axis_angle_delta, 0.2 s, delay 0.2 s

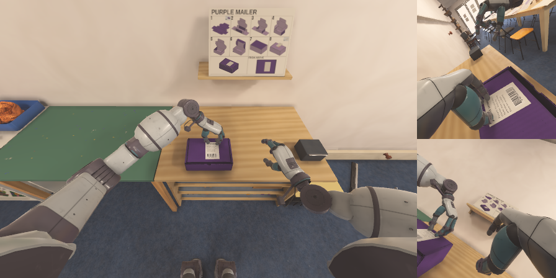R 485 -261 1001, 73 20 -65, 63 17 76, 45, tips 21 13 153, 22 103 155, 9 55 93. L 622 -24 903, 0 -1 -100, 0 100 -1, 30, tips 20 -33 153, 30 -83 155, 6 -83 155. Base. Head 0 50. Camera 106 0 1543, 64 0 -77, 0 -100 0

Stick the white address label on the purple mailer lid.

right position: 0.1 0.0 0.1; rotation: -0.08 -1.00 0.01 0.1; gripper: 4.6; thumb: 0.0 0.0 0.0; index: 0.0 0.0 0.0; middle: 0.0 -0.1 0.0
left position: -0.1 0.0 1.6; rotation: -0.99 -0.05 0.09 0.5; gripper: 3.0; thumb: 0.1 0.0 0.0; index: 0.0 0.0 0.0; middle: 0.0 0.0 0.0
base: 0.0 0.0 0.0
